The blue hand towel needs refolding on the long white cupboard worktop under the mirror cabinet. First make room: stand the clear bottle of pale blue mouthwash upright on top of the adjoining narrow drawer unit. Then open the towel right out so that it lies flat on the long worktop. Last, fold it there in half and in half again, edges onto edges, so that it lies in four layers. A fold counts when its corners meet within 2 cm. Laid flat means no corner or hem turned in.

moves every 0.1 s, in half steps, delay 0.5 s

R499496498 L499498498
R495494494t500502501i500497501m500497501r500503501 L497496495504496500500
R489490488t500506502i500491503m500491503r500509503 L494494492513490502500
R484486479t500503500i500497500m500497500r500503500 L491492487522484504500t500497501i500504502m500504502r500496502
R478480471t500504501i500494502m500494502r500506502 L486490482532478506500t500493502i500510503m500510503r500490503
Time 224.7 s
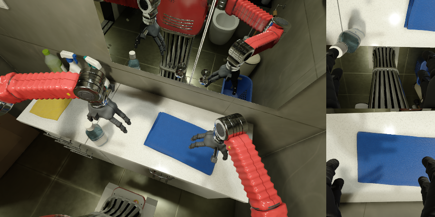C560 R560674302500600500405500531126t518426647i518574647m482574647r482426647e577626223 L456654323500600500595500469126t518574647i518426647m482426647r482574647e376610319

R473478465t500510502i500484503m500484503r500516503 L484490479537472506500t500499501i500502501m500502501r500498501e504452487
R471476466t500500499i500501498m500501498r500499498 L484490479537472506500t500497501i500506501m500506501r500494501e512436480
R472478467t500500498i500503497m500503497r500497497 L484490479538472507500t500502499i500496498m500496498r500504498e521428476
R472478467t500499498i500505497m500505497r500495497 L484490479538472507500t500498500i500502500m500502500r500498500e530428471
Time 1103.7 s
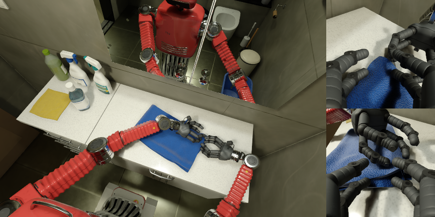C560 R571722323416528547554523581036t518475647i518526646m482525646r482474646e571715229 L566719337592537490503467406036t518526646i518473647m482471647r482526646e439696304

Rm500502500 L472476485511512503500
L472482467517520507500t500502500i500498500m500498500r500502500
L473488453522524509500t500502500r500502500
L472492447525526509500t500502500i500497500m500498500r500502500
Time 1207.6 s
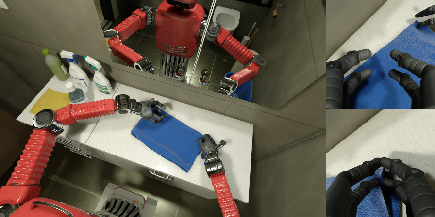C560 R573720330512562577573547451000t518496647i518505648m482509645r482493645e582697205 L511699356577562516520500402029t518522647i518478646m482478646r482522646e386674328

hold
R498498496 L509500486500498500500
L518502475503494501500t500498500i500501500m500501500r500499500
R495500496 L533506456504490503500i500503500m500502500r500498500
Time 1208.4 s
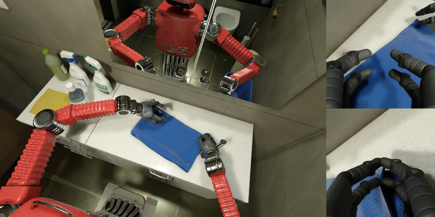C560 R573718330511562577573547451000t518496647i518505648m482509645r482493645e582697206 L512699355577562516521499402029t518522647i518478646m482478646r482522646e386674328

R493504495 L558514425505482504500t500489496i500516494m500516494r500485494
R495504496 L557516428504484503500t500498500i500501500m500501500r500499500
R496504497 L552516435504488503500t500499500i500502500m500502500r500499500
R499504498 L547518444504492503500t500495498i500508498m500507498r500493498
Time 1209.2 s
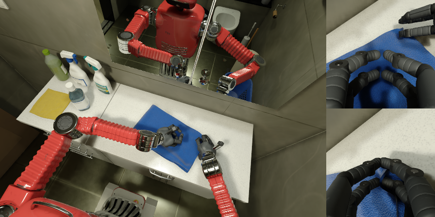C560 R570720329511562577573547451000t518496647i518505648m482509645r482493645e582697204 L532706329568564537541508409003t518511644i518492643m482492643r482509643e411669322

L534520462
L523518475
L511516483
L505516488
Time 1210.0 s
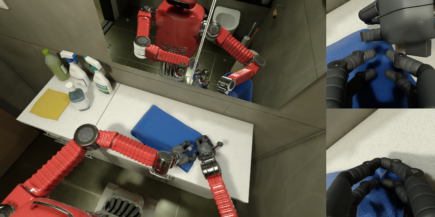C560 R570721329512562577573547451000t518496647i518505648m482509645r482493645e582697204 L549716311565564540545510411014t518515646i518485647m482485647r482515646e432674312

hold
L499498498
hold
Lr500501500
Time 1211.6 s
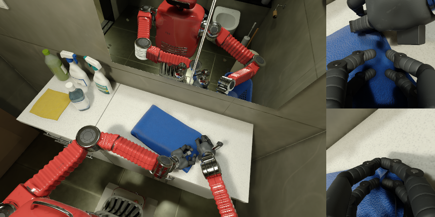C560 R570721329511562577573547451000t518496647i518505648m482509645r482493645e582697204 L549720307566564540545510411014t518515646i518485647m482485647r482515647e433676311

L495498491
L497498495
hold
hold
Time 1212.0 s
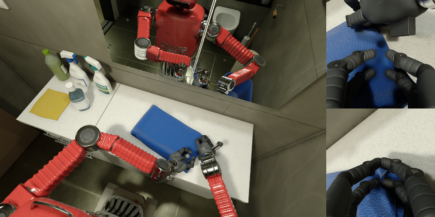C560 R570721329511562577573547451000t518496647i518505648m482509645r482493645e582697204 L547720304566564540545510411014t518515646i518485647m482485647r482515647e433676311

hold
L497498495
L494498489
L493496486
L492496484m500501500
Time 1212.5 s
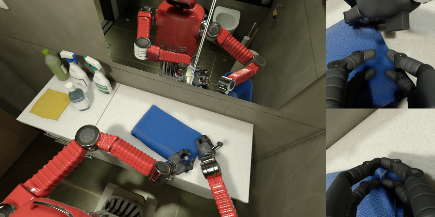C560 R570721329511562577573547451000t518496647i518505648m482509645r482493645e582697204 L546720302566564540545510411014t518515646i518485647m482485647r482515647e432676312

L489498483
L489498483
L489498483
L491498482
L491498482
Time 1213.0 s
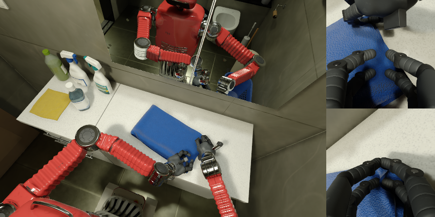C560 R570721329511562577573547451000t518496647i518505648m482509645r482493645e582697204 L545720300566564540545510411014t518515646i518485647m482485647r482515647e432676312

L490498480r500501500
L488496481m500500499
L489496483
L489496483
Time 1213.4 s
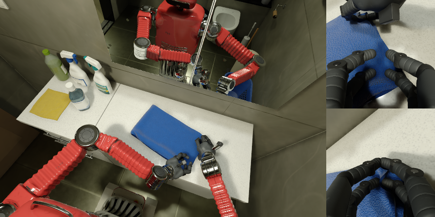C560 R570721329511562577573547451000t518496647i518505648m482509645r482493645e582697204 L543720297566564540544510411014t518515646i518485647m482485647r482515647e432676312

L490496485
L488488486r500499500e496488502
L485480488m500500501e495482503
L482472491
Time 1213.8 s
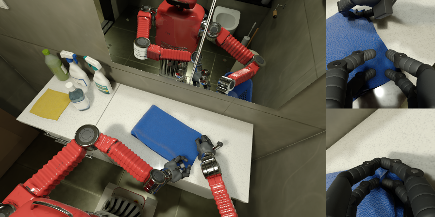C560 R570721329511562577573547451000t518496647i518505648m482508645r482492645e582697204 L541720294566564540544510411014t518515646i518485647m482485647r482515647e432675312

L482468496
L480466501
L479466507
L473470525
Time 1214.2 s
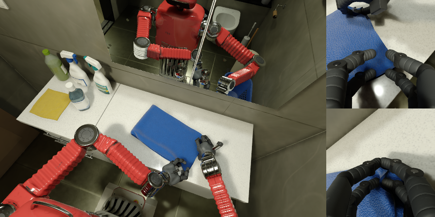C560 R570721329511562577573547451000t518496647i518505648m482508645r482492645e582697204 L538719290566564540544510411014t518515646i518485647m482485646r482516647e432674312

L469474545
R500498500 L466476556
L463476560
L465476559
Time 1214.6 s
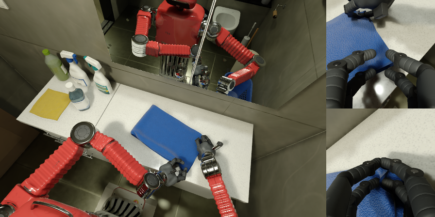C560 R570721329511562577573547451000t518496647i518505648m482508645r482492645e582697204 L535713290566564540544510411014t518515646i518485647m482485647r482515647e429670313

L467478558
L477484539
L487488523
hold
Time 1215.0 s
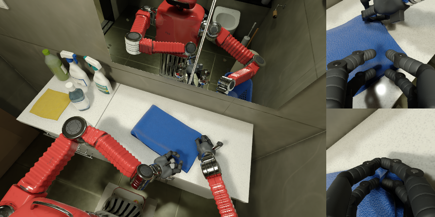C560 R570721329511562577573547451000t518496647i518505648m482508645r482492645e582697204 L528708298566564540545510411014t518515646i518485647m482485647r482515647e420668318

hold
hold
L508502512500506496500
L518506527499514494500
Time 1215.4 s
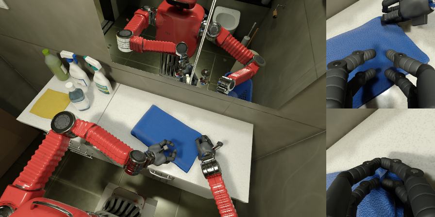C560 R570721329511562577573547451000t518496647i518505648m482508645r482492645e582697204 L522704309566564540544510411014t518515646i518485647m482485647r482515647e410666323

L528510546498522492500
L537512553496530488500
L539514558495532487500
L540514560497532486500
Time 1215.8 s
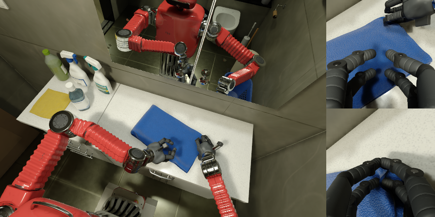C560 R570721329511562577573547451000t518496647i518505648m482508645r482492645e582697204 L521703310566564540544510411014t518515646i518485647m482485647r482515647e409666323

L538512557497530486500
L537512553498528488500
L535510550498526488500
L534508548498524488500
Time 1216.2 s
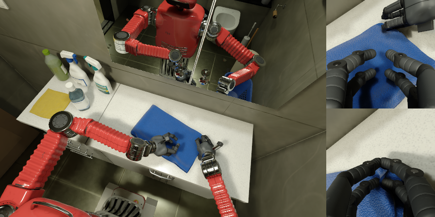C560 R570721329511562577573547451000t518496647i518505648m482508645r482492645e582697204 L527706319575560528531506405014t518515646i518485647m482485647r482515647e405672325

L531510542499522489500
L532518531500518491500e544570477
L531526520501514493500
L525530509500510496500
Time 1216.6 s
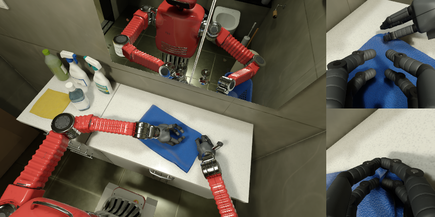C560 R570721329511562577573547451000t518496647i518505648m482508645r482492645e582697204 L535709329583555511512502401014t518515646i518485647m482485647r482515647e405677325

L518526504
L508520503501502497500
L499512503
L493508504500500500500
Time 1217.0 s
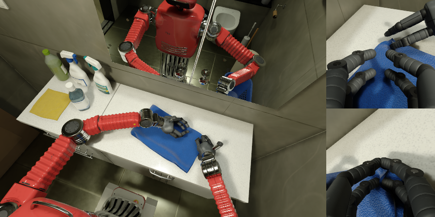C560 R570721329512562577573547451000t518496647i518505648m482508645r482492645e582697204 L542711338588548496495500400014t518515646i518485647m482485647r482515647e412689322

L491506505501502502500
L484502508501504502500
L478500514501506502500
L474498516501508502500
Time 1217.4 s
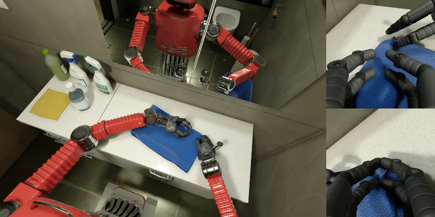C560 R570721329511562577573547451000t518496647i518505648m482508645r482492645e582697204 L547718340588546490489499401014t518515646i518485647m482485647r482515647e418696318

L478498514501508502500
L476498515502508504500
L474498516500508504500
L474498516499508503500
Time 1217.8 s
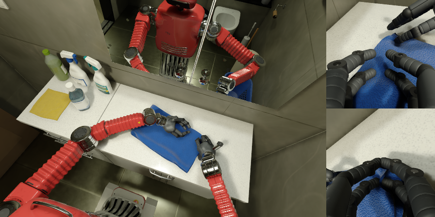C560 R570721329511562577573547451000t518496647i518505648m482508645r482492645e582697204 L545720342588546488487500401014t518515646i518485647m482485647r482515647e417697318

L476498515501508502500m500499499
L476498515502508504500
L476496515501508502500r500500499
L474496516501506502500m500499500
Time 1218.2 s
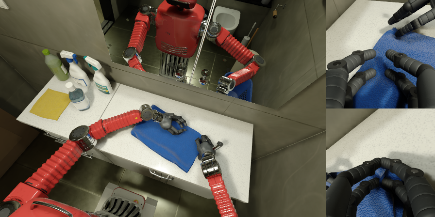C560 R570721329511562577573547451000t518496647i518505648m482508645r482492645e582697204 L540720345587547484481500402014t518515646i518485647m482485647r482515647e416697319

L474498516500504504500
L474496516m500499501
L474498516502500504500
L471498517
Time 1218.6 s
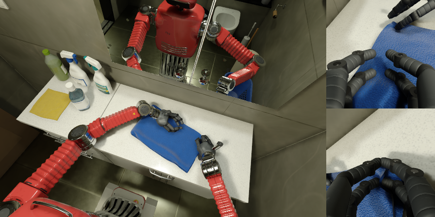C560 R570721329511562577573547451000t518496647i518505648m482508645r482492645e582697204 L536720348585548479476500403014t518515646i518485647m482485646r482515647e415697319

L473498517502498504500r500500501
L473498517500498504500
L473498517
L472498519499498503500m500501500
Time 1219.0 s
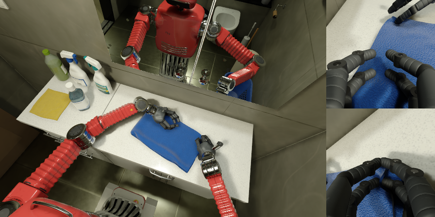C560 R570721329511562577573547451000t518496647i518505648m482508645r482492645e582697204 L530720352583550476473499404014t518515646i518485647m482485646r482515646e413696320

L472498519502498504500
L472496519502498504500
L473498517502498504500
L473498517502498504500r500499499
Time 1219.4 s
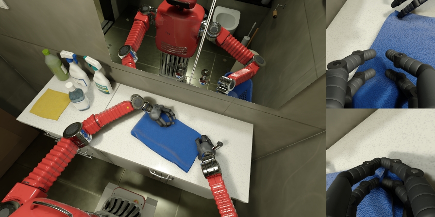C560 R570721329511562577573547451000t518496647i518505648m482508645r482492645e582697204 L524720356582553478474500404014t518515646i518485647m482484647r482516647e409695322

L473496517500498504500
L473496517500498504500r500498499
L473498518502498504500
L474498516502496504500m500499500
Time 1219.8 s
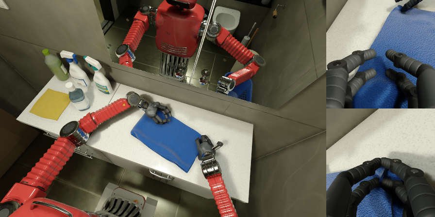C560 R570721329511562577573547451000t518496647i518505648m482508645r482492645e582697204 L519720360581554479475500403014t518515646i518485647m482485647r482516647e405695323

L476498515500496504500
L476498515500496504500
L477498516502496504500
L478498514502496504500m500499501
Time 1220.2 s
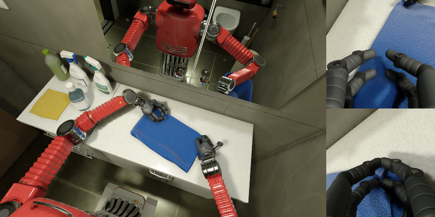C560 R570721329511562577573547451000t518496647i518505648m482508645r482492645e582697204 L513720364580557480477499403014t518515646i518485647m482485647r482515646e401694324

L481498512500496504500
L488496508
L495496503m500499500
hold
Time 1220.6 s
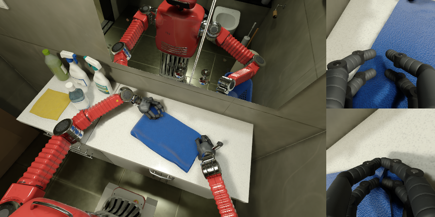C560 R570721329511562577573547451000t518496647i518505648m482508645r482492645e582697204 L508720367579559483479499402014t518515646i518485647m482485646r482515646e398693325

Lr500500501
L499498498
hold
L498498501501500502500
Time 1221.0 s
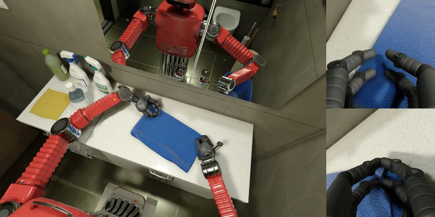C560 R570721329511562577573547451000t518496647i518505648m482508645r482492645e582697204 L504720370578561485482499402014t518515646i518485647m482485647r482515646e396692326

L496498502
L493498504501498502500r500500499
L488498506501496502500r500500499
L484496508502496504500
L485496510
L483498511500496504500
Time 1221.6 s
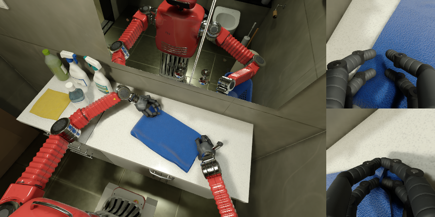C560 R570721329511562577573547451000t518496647i518505648m482508645r482492645e582697204 L504720370577562485482499402014t518515646i518485647m482485647r482515647e396692326

L483498511500496504500
L482498509502496504500
L484498508502496504500m500498500
L484498508
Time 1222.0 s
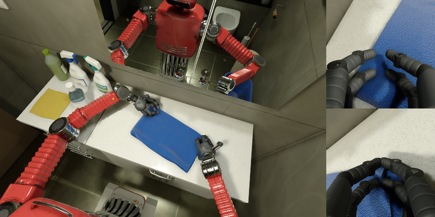C560 R570721329511562577573547451000t518496647i518505648m482508645r482492645e582697204 L501720372577563487484500401014t518515646i518485647m482485647r482515647e394691326

L485498510500498504500
L485498510500496504500
L484496508
L484496508501496502500
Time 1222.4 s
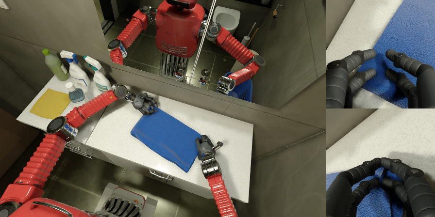C560 R570721329511562577573547451000t518496647i518505648m482508645r482492645e582697204 L498720374575565490487500401014t518515646i518485647m482485647r482515647e392690327

L485496510499496503500m500500501
L485496510500496504500m500501500r500499500
L484494508502496504500
L486492507501494502500
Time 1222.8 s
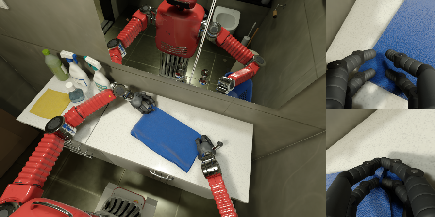C560 R570721329511562577573547451000t518496647i518505648m482508645r482492645e582697204 L495720376574567491489500401014t518515646i518485647m482484646r482516647e391689327

L486484503501494502500
L488474499501494502500
L487466496500494500500
L490464494
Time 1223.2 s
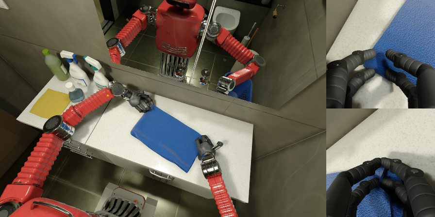C560 R570721329511562577573547451000t518496647i518505648m482508645r482492645e582697204 L492720379573568493492499400014t518515646i518485647m482484647r482515647e389689327

L504464487499496498500
L519464476501496497500
L536470465500498496500
L550472461499500494500
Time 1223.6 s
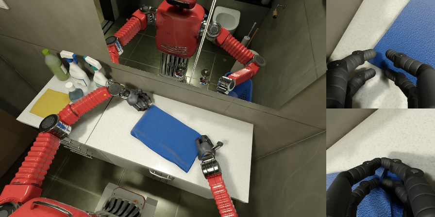C560 R570721329511562577573547451000t518496647i518505648m482508645r482492645e582697204 L489717380572569497497500400014t518515646i518485647m482484647r482515647e385687328

L557474457501500493500
L558472456500500491500e520488499
L557472454500500491500e522488500
L553474459501500493500
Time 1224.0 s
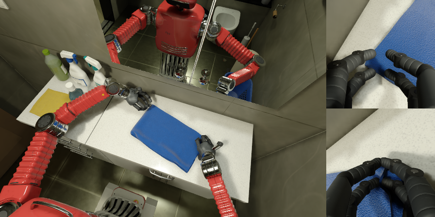C560 R570721329511562577573547451000t518496647i518505648m482508645r482492645e582697204 L490710377573568500500500400014t518515646i518485647m482484647r482515647e383684328

L542480467500500496500
L526482477500500496500
L511490487
hold
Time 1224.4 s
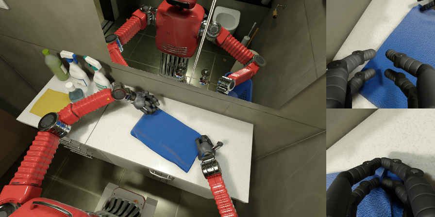C560 R570721329511562577573547451000t518496647i518505648m482508645r482492645e582697204 L503705368577564499500499400014t518515646i518485647m482484647r482515647e387682328

hold
R499496498497500495500
R497494499493500490500
R496492502491500487500
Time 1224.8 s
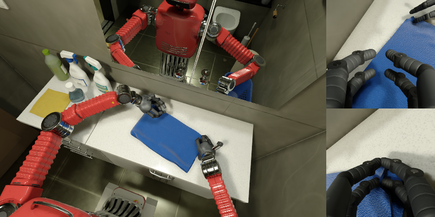C560 R570721329511562577573547451000t518496647i518505648m482508645r482492645e582697204 L510701362579562499500500400014t518515646i518485647m482484647r482515647e391681328

R496490502489500483500
R497490499488500481500
R497492499488500481500i500462473m500468480
R499494498490500485500t500518489i500471481m500475487r500525486
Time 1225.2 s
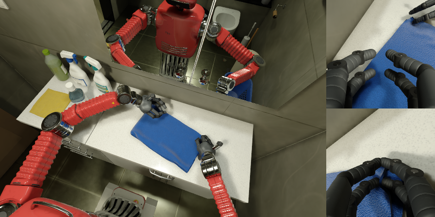C560 R570721329513563576574545450000t518496647i518505648m482508645r482492645e582698205 L511701362579561499500500400014t518515646i518485647m482484647r482515647e391681328

R501492497493500486500t500507496i500487493m500488496r500512496
R503492496493500486500t500495499i500504498m500501501r500498501
R501494497491500487500t500497500i500502499m500499501r500501501
R501496497491500487500t500495500i500505499m500502500r500497500
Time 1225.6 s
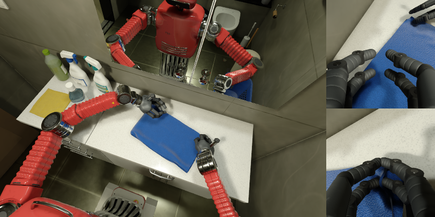C560 R570720329521567571579531447000t518496647i518505648m482508645r482492645e581698210 L511701362579561499500500400014t518515646i518485647m482484647r482515647e391681328

R501494497491500487500t500498500i500503500m500501500r500499500
R501494497491500487500t500495500i500505500m500505500r500495500
R501494497492500488500t500499500i500502500m500501500r500498500
R501496497494500489500t500496500i500504500m500504500r500496500
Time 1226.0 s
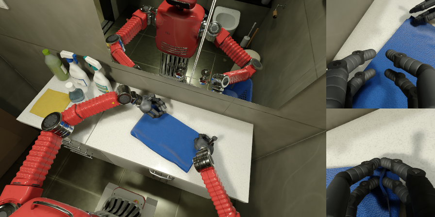C560 R570720329528569567582519446000t518493646i518507647m482509646r482491647e581698214 L511701362579561499500500400014t518515646i518485647m482484647r482515647e391681328

R501496497496500493500t500498500i500502500m500501500r500499500
R500496496t500495500i500505500m500505500r500496500
R502494495501500502500t500499500i500502500m500501500r500499500
Rt500496500i500504500m500504500r500496500
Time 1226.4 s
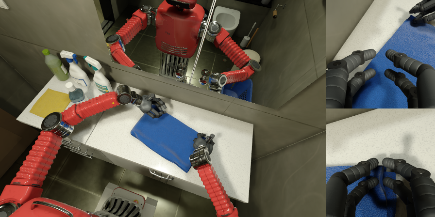C560 R570719328534571562583508445007t518489647i518511646m482512647r482488647e580698218 L511701362579561499500500400014t518515646i518485647m482484647r482515647e391681328

R502494495502500504500t500499500i500502500m500502500r500499500
Rt500495500i500505500m500505500r500496500
R501496493504500503500t500499500i500501500m500502500r500499500
R501496493t500496500i500504500m500504500r500496500
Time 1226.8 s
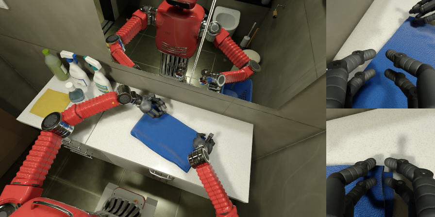C560 R571719328537571560583503445014t518485647i518515646m482515647r482485647e580698219 L511701362579561499500500400014t518515646i518485647m482484647r482515647e391681328

R501494493502500504500t500499500i500501500m500501500r500498500
R500494496502500504500t500495500i500505500m500504500r500495500
R500496496t500499500i500501500m500501500r500499500
R500496496501500502500t500496500i500504500m500504500r500496500
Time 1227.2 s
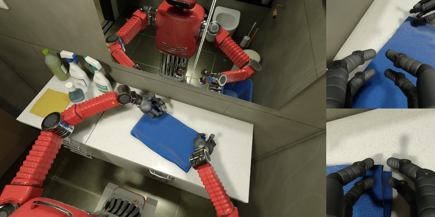C560 R571718327536571561583505445019t518482647i518518646m482518647r482483647e580698218 L511701362579561499500500400014t518515646i518485647m482484647r482515647e391681328

R500494496t500494500i500506500m500507500r500494500
Rt500491500i500510500m500510500r500490500
Rt500489500i500511500m500511500r500489500
Rt500491500i500510500m500510500r500490500
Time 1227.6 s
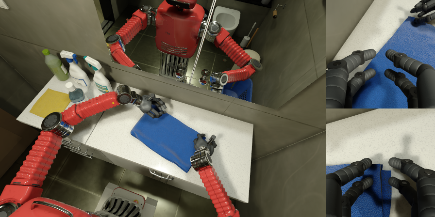C560 R571718326534570562583508445028t518478647i518522647m482521647r482478647e581697216 L511701362579561499500500400014t518515646i518485647m482484647r482515647e391681328

Rt500494500
hold
R500498500501500502500m500501500
R503498501505500506500t500499500i500502500m500502500r500498500
